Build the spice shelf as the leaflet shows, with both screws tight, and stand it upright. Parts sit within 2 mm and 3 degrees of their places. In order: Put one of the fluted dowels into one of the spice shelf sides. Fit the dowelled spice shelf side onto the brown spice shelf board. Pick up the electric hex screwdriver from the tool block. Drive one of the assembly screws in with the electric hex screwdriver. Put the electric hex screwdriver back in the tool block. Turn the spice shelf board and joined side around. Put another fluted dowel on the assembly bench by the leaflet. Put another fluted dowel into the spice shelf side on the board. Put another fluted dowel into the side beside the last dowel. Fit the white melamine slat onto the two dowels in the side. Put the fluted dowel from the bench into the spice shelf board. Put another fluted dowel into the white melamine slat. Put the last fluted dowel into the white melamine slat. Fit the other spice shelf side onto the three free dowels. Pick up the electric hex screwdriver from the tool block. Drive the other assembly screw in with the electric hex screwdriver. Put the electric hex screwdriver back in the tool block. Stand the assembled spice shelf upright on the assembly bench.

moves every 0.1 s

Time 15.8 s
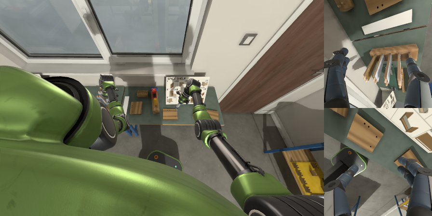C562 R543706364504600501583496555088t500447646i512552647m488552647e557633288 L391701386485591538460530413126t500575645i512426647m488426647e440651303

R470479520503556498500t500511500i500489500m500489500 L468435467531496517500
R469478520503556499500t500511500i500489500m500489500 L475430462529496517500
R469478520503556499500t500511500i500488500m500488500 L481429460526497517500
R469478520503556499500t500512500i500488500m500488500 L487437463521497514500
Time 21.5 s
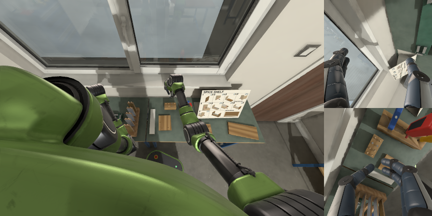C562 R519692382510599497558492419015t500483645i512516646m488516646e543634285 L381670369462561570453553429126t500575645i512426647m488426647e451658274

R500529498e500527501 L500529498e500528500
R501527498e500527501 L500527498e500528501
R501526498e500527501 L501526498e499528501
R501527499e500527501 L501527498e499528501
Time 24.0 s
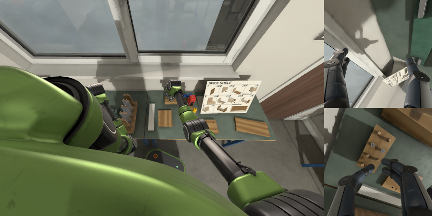C562 R518706383510599496558490419015t500483645i512516646m488516646e542632287 L381668369462561570453553429126t500575645i512426647m488426647e451659274

R501511499501500500500
R501504498
hold
hold
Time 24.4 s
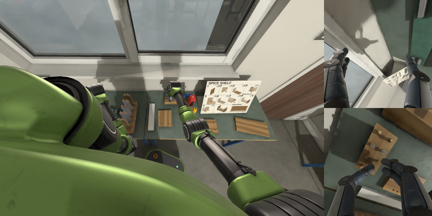C562 R519708383510599496558491419015t500483645i512516646m488516646e542632288 L381668369462561570453553429126t500575645i512426647m488426647e451659275

hold
hold
hold
R501498498
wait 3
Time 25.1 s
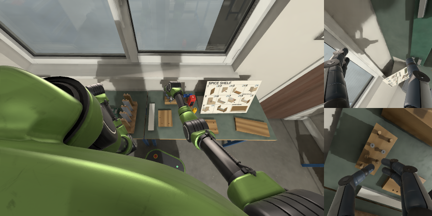C562 R519708383510599496558491419015t500483645i512516646m488516646e542632288 L381668369462561570453553429126t500575645i512426647m488426647e451659274

R500502497
R500506496
R500510495
R500511496
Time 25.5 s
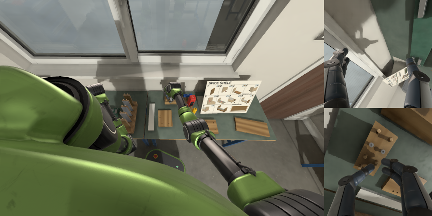C562 R519710382510599496558491419015t500483645i512516646m488516646e542633287 L381668369462561570453553429126t500575645i512426647m488426647e451659274

R500508498
R500504499
hold
hold
R501500498
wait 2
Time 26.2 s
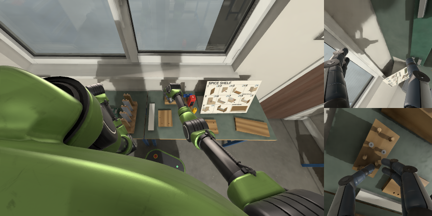C562 R518712382510599497558491419015t500484645i512516646m488516646e542632288 L381668369462561570453553429126t500575645i512426647m488426647e451659275

R501499499
R501498500t500499501
R501500500
R500502500
R500503499
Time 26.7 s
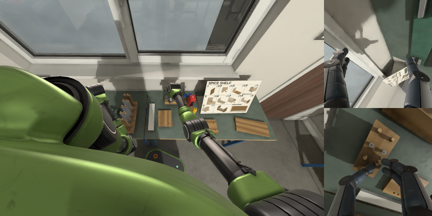C562 R518712382510599496558491419014t500484645i512516646m488516646e542632288 L381668369462561570453553429126t500575645i512426647m488426647e451659275

hold
Rt500497501
hold
Rt500496501
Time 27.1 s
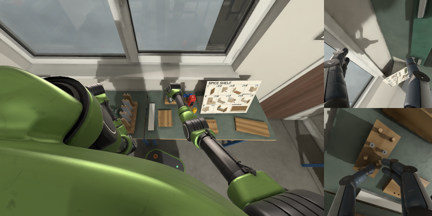C562 R518712383510599497559491419013t500485645i512516646m488516646e542631289 L381668369462561570453553429126t500575645i512426647m488426647e451659275

hold
Rt500495501
hold
Rt500501501i500496500m500496500
R501502498t500502501
Rt500503501i500496500m500496500
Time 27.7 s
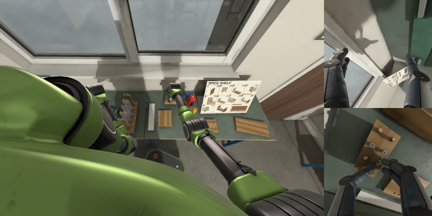C562 R518712383510599497558491419011t500486645i512513646m488513646e542631289 L381668369462561570453553429126t500575645i512426647m488426647e451659275

Rt500504500i500495500m500495500
Rt500504500
Rt500504500i500496500m500496500
Rt500499500i500495500m500495500
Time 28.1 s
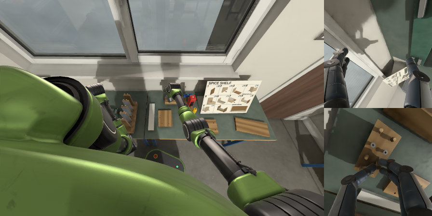C562 R518712383510599497558492419004t500488645i512509647m488509646e542631289 L381668369462561570453553429126t500575645i512426647m488426647e451659275

Ri500495500m500495500
Rt500502499i500499499m500499499
Rt500506498i500497498m500499498
Rt500507498m500499498
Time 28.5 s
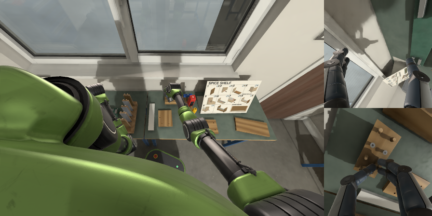C562 R518712383510599497558491419001t500488645i512507646m488505646e542631289 L381668369462561570453553429126t500575645i512426647m488426647e451659275

hold
Ri500495498
hold
Ri500494497
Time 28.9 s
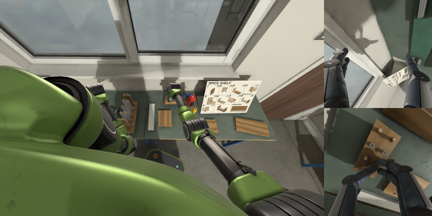C562 R519712383510599497558491419000t500491644i512508647m488505645e542631289 L381668369462561570453553429126t500575645i512426647m488426647e451659275

hold
hold
R500499498
R500497497
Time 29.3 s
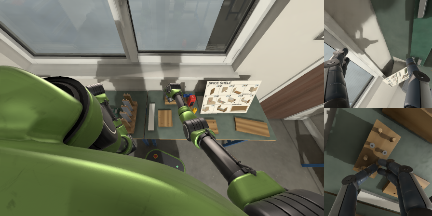C562 R518712383510599497558491419000t500491644i512508646m488505645e542631289 L381668369462561570453553429126t500575645i512426647m488426647e451659275

R500495497
R501494498t500502499i500495498
R501493498t500500501i500497499m500502501
R501492499
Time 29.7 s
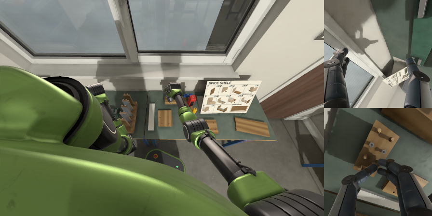C562 R518711382510599496558491419000t500490645i512508646m488505645e542632288 L381668369462561570453553429126t500575645i512426647m488426647e451659274

R500488498
R500485499t500502499
R500483498t500502499i500499500m500499500
R500483499t500502499
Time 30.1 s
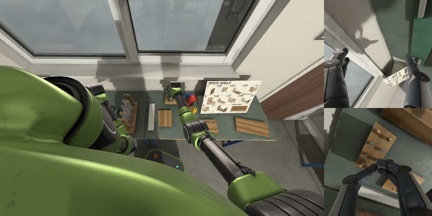C562 R518707382510599496558491419000t500492645i512506645m488506645e542633286 L381668369462561570453553429126t500575645i512426647m488426647e451659274

R501487498t500502499i500499500
Rt500502499m500499500
Rt500503499i500498500m500498500
Rt500503499i500498499m500498499
R500499499t500503499i500498499m500498499
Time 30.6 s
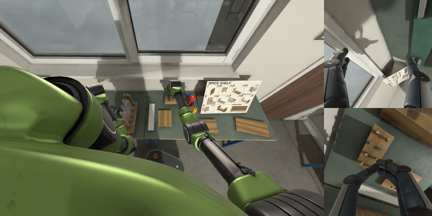C562 R519704382510599496558491419000t500494644i512504645m488504645e542634286 L381668369462561570453553429126t500575645i512426647m488426647e451659274

Ri500498499m500498499
R500500499
R500504498t500499500i500501500m500501500
R501509498t500493501i500507501m500507501
R501509497t500490502i500511502m500511502
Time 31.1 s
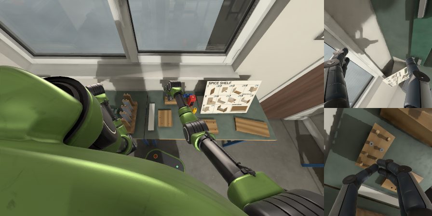C562 R518706382511599496558491419000t500491644i512507646m488507645e542634286 L381668369462561570453553429126t500575645i512426647m488426647e451659275

R501505498t500490501i500510501
Rt500494501
Rm500503500
hold
hold
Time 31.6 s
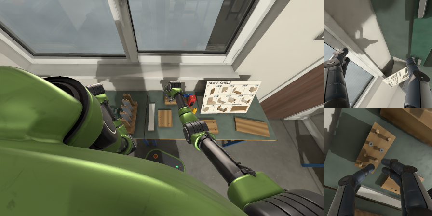C562 R519707382510599496558491419015t500483645i512515646m488515647e542634286 L381668369462561570453553429126t500575645i512426647m488426647e451659274

R500505498
R501511498
R501515499
R501514499
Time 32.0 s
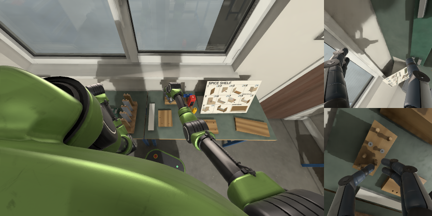C562 R519711382510599496558491419015t500483645i512515646m488516647e542633287 L381668369462561570453553429126t500575645i512426647m488426647e451659275

R501510499
hold
hold
hold
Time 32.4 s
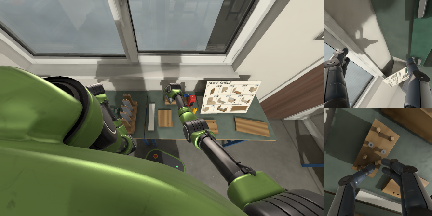C562 R519712382510599497558491419014t500484645i512515646m488516647e542632288 L381668369462561570453553429126t500575645i512426647m488426647e451659275

hold
Rt500498501
hold
hold
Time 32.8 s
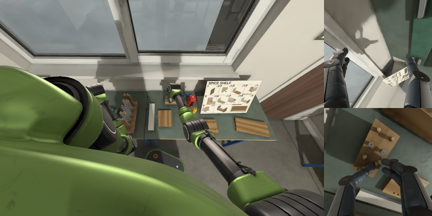C562 R519712382510599497559491419014t500485645i512515646m488516647e542632288 L381668369462561570453553429126t500575645i512426647m488426647e451659275

hold
R501498499t500497502
R501496500
R500499500t500497502
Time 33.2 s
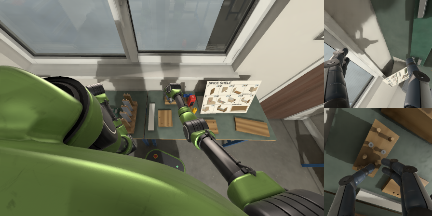C562 R519712382510599496559491419015t500483646i512515646m488516647e542632288 L381668369462561570453553429126t500575645i512426647m488426647e451659275

R500502500t500497501
R500504499
hold
hold
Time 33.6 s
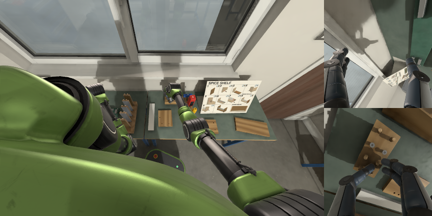C562 R518712383510599497558491419014t500484646i512515646m488516647e542631289 L381668369462561570453553429126t500575645i512426647m488426647e451659275

hold
Rt500496501
hold
hold
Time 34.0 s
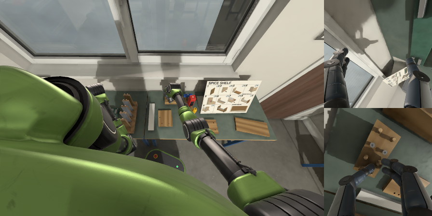C562 R518712383510599497559491419014t500484645i512515646m488516647e542631289 L381668369462561570453553429126t500575645i512426647m488426647e451659275

R501502497
Rt500499501i500498500m500497500
Rt500504500i500496500m500495500
Rm500495500
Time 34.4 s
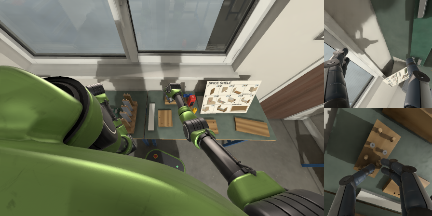C562 R518712383510599497558492419011t500486645i512513646m488513647e542631289 L381668369462561570453553429126t500575645i512426647m488426647e451659275

Rt500504500i500496500m500495500
Rt500504500i500496500m500495500
Rt500499500i500496500m500495500
Rt500499500i500495500m500495500
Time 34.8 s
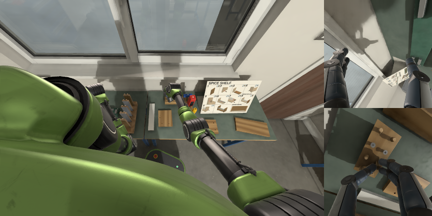C562 R518712383510599497558492419003t500488645i512509646m488507647e542631288 L381668369462561570453553429126t500575645i512426647m488426647e451659275

Ri500495500m500496500
Ri500498500m500499500
Rt500503499i500499499m500498499
Rt500506498i500497498m500497498
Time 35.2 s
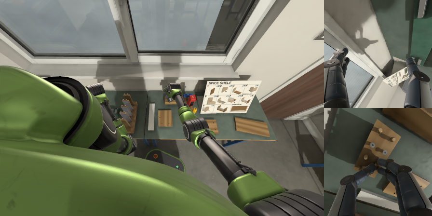C562 R518712383510599497558491419002t500487645i512507647m488505646e542631289 L381668369462561570453553429126t500575645i512426647m488426647e451659275

hold
Ri500496498m500497498
Ri500495498
hold
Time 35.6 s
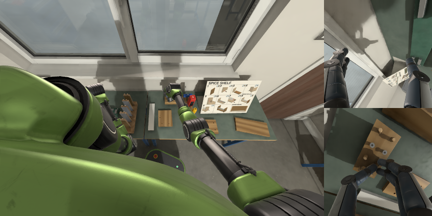C562 R518712383510599497558491419000t500490644i512508646m488502645e542631288 L381668369462561570453553429126t500575645i512426647m488426647e451659275

Rm500499500
hold
R501499498
R501497498
R501496498t500502500
